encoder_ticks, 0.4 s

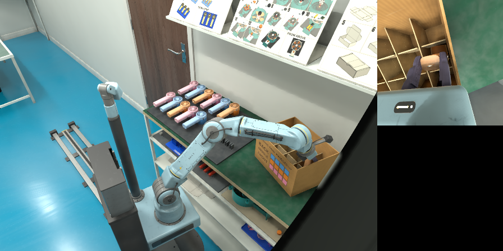R joints 8 35 -49 64 28 76 112, 633 -327 167, 56 -12 -82, -17 -99 3, 35. Torso joints 278. Base. Camera -178 -881 1085, 32 71 -63, 89 -46 -7
2137,2449,1488,2780,2365,2912,3318,35,278,0,0,2048

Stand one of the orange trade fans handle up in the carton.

2139,2452,1491,2789,2375,2907,3320,0,278,0,0,2048
